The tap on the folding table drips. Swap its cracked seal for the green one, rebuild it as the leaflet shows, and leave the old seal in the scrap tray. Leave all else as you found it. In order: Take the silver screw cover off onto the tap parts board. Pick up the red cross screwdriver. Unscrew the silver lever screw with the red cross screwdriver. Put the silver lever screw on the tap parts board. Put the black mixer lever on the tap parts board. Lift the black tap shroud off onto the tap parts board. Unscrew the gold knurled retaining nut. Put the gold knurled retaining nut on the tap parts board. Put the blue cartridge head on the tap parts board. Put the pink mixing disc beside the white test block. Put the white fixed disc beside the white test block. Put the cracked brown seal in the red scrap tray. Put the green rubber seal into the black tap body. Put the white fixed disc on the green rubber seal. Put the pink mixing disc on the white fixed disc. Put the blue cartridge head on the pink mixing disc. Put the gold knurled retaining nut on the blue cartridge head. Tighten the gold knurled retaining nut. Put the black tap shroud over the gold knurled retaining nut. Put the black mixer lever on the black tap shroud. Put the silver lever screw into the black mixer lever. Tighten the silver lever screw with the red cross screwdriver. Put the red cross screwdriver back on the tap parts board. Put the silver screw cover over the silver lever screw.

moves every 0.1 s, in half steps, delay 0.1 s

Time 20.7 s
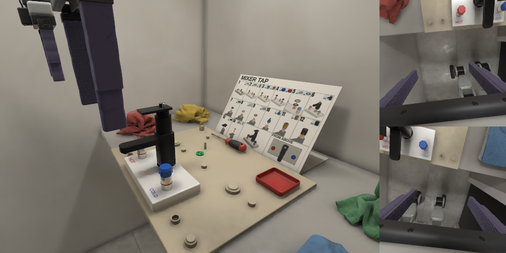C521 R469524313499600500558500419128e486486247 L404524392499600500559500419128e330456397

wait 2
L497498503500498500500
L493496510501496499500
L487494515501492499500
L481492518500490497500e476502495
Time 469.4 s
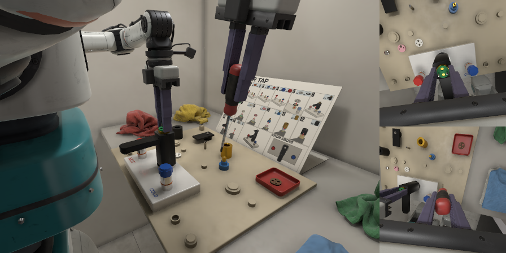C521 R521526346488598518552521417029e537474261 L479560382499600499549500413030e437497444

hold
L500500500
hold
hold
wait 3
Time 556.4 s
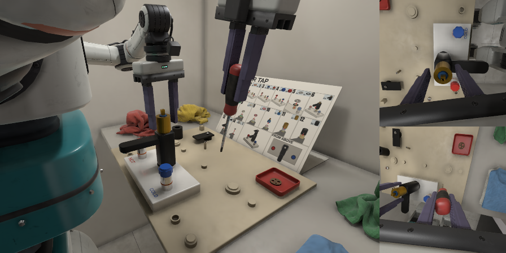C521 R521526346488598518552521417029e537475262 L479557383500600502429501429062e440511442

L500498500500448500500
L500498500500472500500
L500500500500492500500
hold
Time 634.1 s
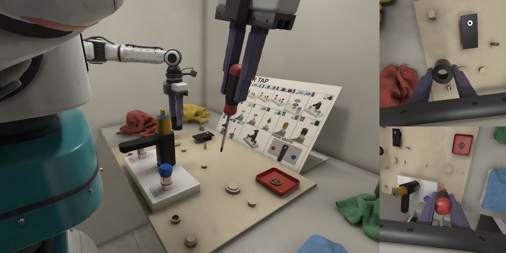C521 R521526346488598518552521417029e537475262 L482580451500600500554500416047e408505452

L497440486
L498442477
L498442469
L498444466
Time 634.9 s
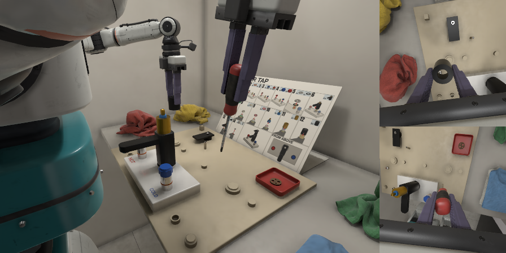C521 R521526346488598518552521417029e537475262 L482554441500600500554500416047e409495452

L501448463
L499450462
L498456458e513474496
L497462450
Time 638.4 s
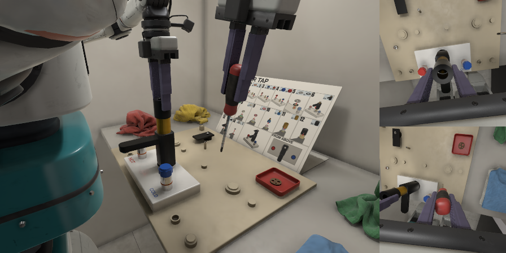C521 R521526346488598518552521417029e537475262 L478544382499600500554500416047e435484442

L501506499
L501506499
L500506500
L500506500
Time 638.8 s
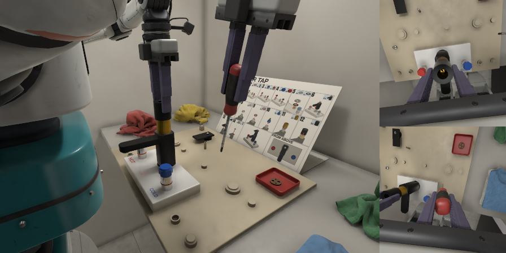C521 R521526346488598518552521417029e537475262 L478545382499600500554500416047e436484443

L500506500
L501506499
L500504500
L499504499
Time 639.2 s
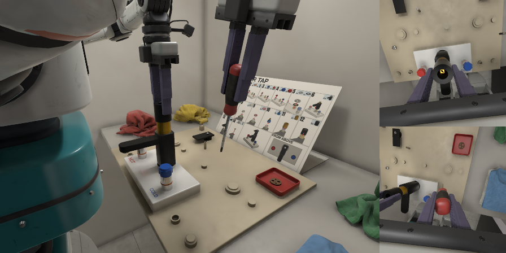C521 R521526346488598518552521417029e537475262 L479546382499600500554500416047e436485443

L499506499
L500506500
L500506500
hold
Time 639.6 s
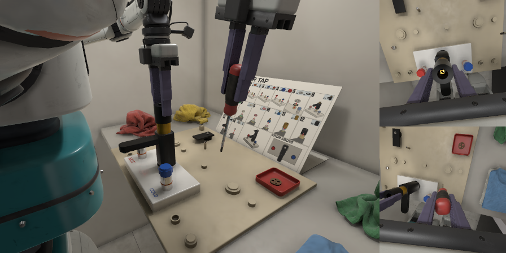C521 R521526346488598518552521417029e537475262 L478548382499600500554500416047e436485443

L500504500
L500504500
L500504500
L500504500
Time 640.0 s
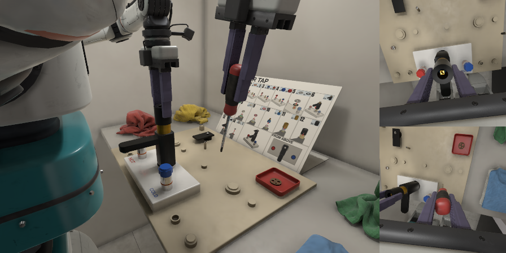C521 R521526346488598518552521417029e537475262 L478549382499600500554500416047e436486443

L500506500
L500506500
L500506500
L500506500
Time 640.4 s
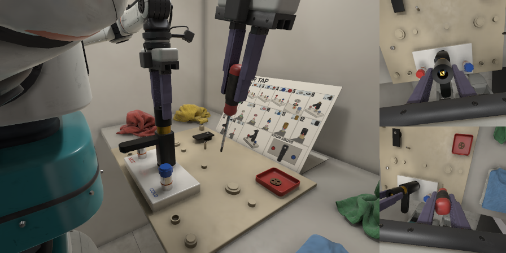C521 R521526346488598518552521417029e537475262 L478550382499600500554500416047e436487443

L499506499
L499504499
L500504500
L500506500
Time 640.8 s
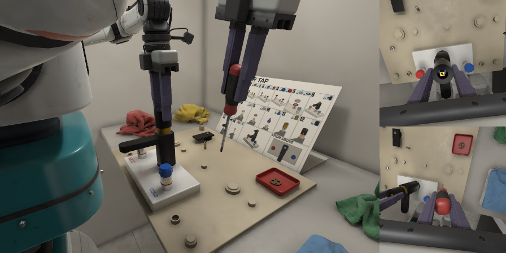C521 R521526346488598518552521417029e537475262 L478551382499600500554500416047e436487443

L500506500
L500504500
L500504500
L499506501
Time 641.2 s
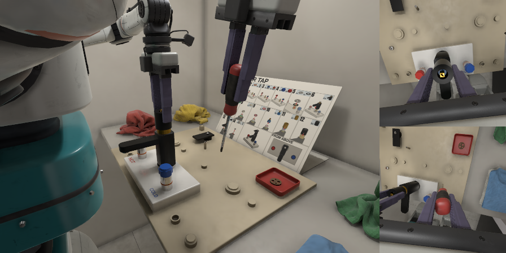C521 R521526346488598518552521417029e537475262 L478552382499600500554500416047e436488443

L499506501
L500504500
L500504500
L501506501
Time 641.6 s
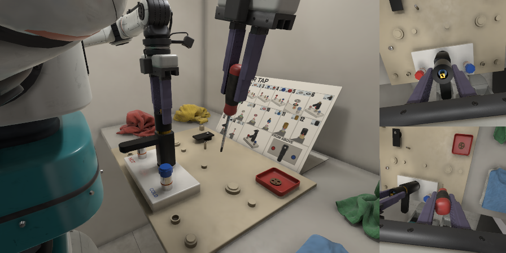C521 R521526346488598518552521417029e537475262 L478553382499600500554500416047e436489443

L501506501
L500506500
L499506499
L499504499
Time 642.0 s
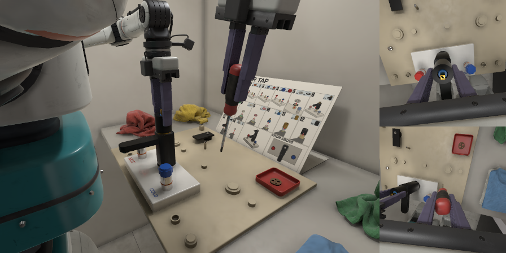C521 R521526346488598518552521417029e537475262 L478555382499600500554500416047e436489443

L501504499
L501506499
L500506500
L500506500
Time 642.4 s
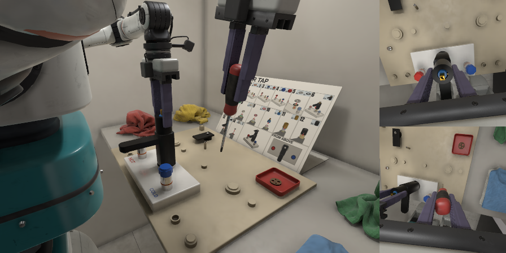C521 R521526346488598518552521417029e537475262 L478556382499600500554501416047e436490443

L501506499
Le499496501
L500500500
hold
hold
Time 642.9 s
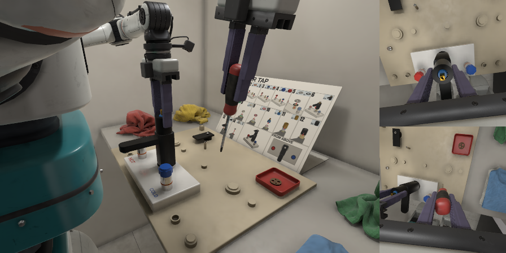C521 R521526346488598518552521417029e537475262 L478556382499600500554501416047e436489443

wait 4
L500500497
hold
L500500500
hold
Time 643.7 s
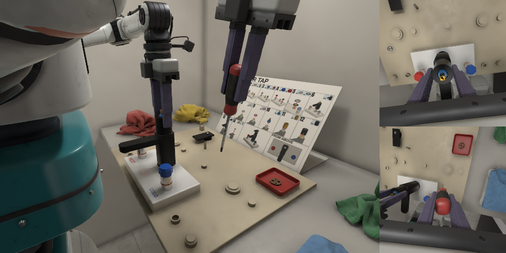C521 R521526346488598518552521417029e537475262 L478556382499600500554501416047e436489443

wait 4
L500500497500500500514
hold
hold
hold
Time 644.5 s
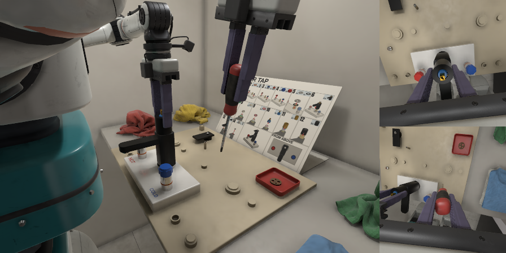C521 R521526346488598518552521417029e537475262 L478556382499600500554501416047e436489443

hold
hold
L499494501
L499486501
L499480501
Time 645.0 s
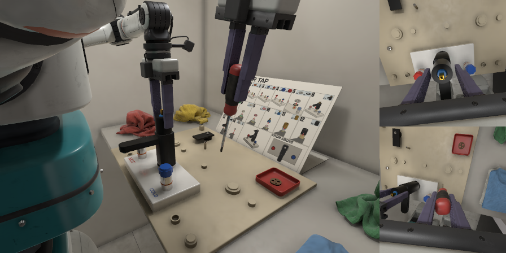C521 R521526346488598518552521417029e537475262 L478555382499600500554500416061e436489443

L500474500
L500468500
L500462500
L501452501
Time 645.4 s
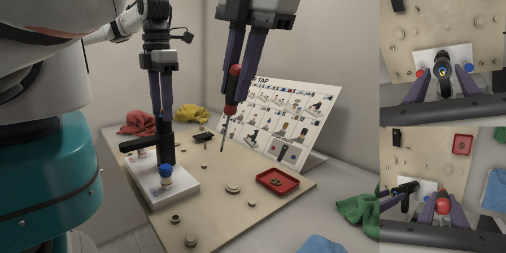C521 R521526346488598518552521417029e537475262 L478550382499600500554500416061e436486443

L504446507
L515460527
L526482550
L533496563
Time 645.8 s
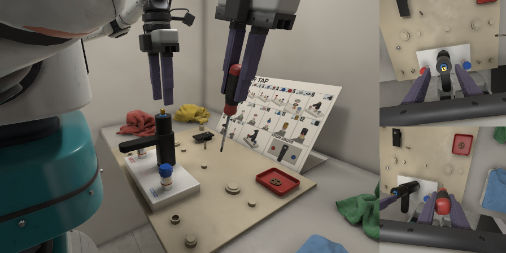C521 R521526346488598518552521417029e537475262 L480539384499600500554500416061e434482443

L533502566
L534508564500500500500
L534512564
L534510564e489506505
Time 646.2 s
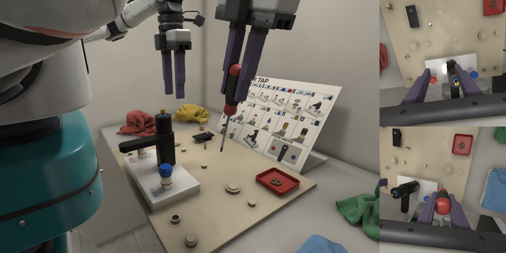C521 R521526346488598518552521417029e537475262 L487539399499600499554500416061e431485445

L533506563e493502504
L534502562e497504503
L533506560e503506500
L536516557e507510499
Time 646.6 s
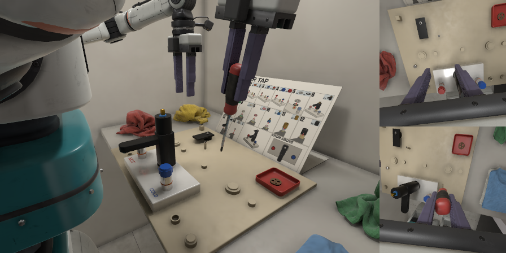C521 R521526346488598518552521417029e537475262 L494541413499600499554500416061e429486446

L537524556e511510497
L536530555
L531534553
L530540552
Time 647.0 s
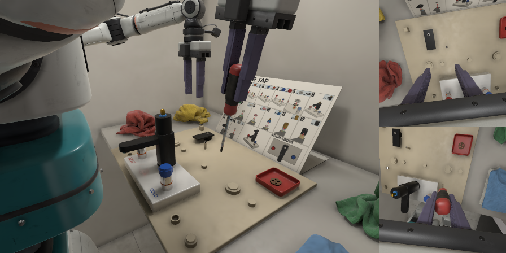C521 R521526346488598518552521417029e537475262 L502546425499600499554500416061e432489445

L529546550
L529550547
L530554543
L526554542
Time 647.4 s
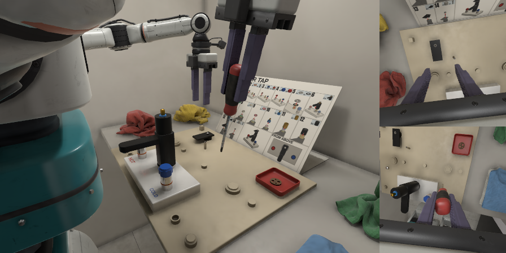C521 R521526346488598518552521417029e537475262 L508556437499600499554500416061e435494444

L523554539
L520556533
L516560526
L512560516e510522493
